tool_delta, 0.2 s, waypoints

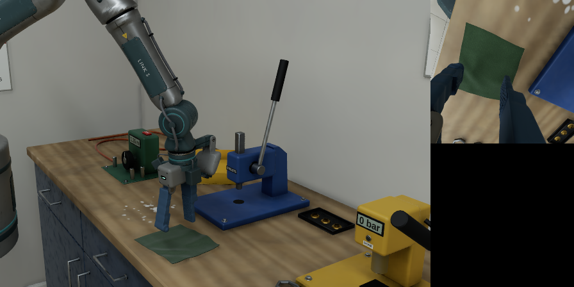R -65 499 1107, 7 100 7, 71 -10 70, 70. Camera 1439, 0 27 96, 100 0 0

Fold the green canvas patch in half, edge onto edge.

R504507527499499507500
